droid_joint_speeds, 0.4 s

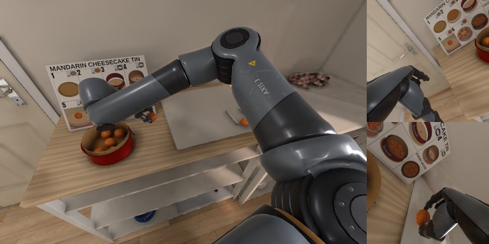R joints 103 42 -100 103 74 -110 102, 574 -134 146, -22 -48 -85, 82 -57 11, 21, tips 16 19 124, 25 68 125, 6 45 63, -14 43 57. L joints 14 91 -10 119 71 -62 38, 562 381 154, 0 0 -100, -100 0 0, 66, tips 17 11 123, 28 -100 125, 6 -44 75, -13 -40 67. Torso joints 637. Base. Head -28 43. Camera 124 -39 517, 65 -34 -68, -47 -88 0

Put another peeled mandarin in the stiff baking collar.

[0.40, -0.77, -0.29, -0.67, 0.43, 0.30, -0.11, 0.94, 0.000, 0.000, 0.000, 0.000, 0.000, 0.000, 0.000, 0.000, 0.000, 0.000, 0.000, 0.000, 0.01, 0.00, 0.00, 0.00, 0.00, -0.01, 0.00, 0.31, 0.000, 0.000, 0.000, 0.000, 0.000, 0.000, 0.000, 0.000, 0.000, 0.000, 0.000, 0.000, -0.001, 0.000, 0.000, 0.000, 0.00, 0.00]
